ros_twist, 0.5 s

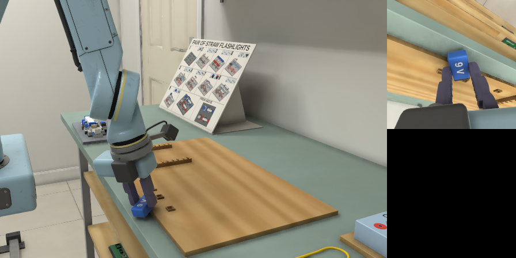R 354 -287 35, 26 0 -97, -60 78 -16, 25. Base. Camera 154 -877 333, 42 87 -27, 90 -44 0

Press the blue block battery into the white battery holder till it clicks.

twist: {linear: {x: 0.003, y: 0.054, z: 0.078}, angular: {x: 0.00, y: 0.02, z: 0.08}}
gripper: {position: 0.000}
cmd_vel: {linear: {x: 0.000, y: 0.000}, angular: {z: 0.000}}
